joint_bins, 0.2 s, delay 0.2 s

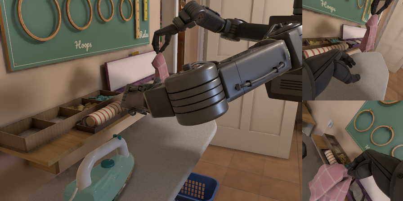R joints 91 35 -75 112 59 -68 49, 537 -11 1238, 21 13 -97, 82 51 25, 0, tips 12 33 104, 19 42 105, 3 41 105, -11 38 102, -24 40 92. L joints 63 70 -84 108 141 -31 -14, 455 157 1065, -30 -75 -59, -91 42 -7, 28, tips 13 -19 105, 18 -60 105, 3 -60 105, -11 -60 102, -24 -62 92. Torso joints 834. Base. Camera 37 911 1366, 48 -82 -30, -87 -50 0

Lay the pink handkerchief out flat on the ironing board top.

128 128 128 128 128 128 128 2 128 128 128 128 128 128 128 128 128 128 128 128 128 128 128 101 116 155 119 141 125 124 90 128 128 128 128 128 128 128 128 128 128 128 128 128 128 128 128 128 128 128
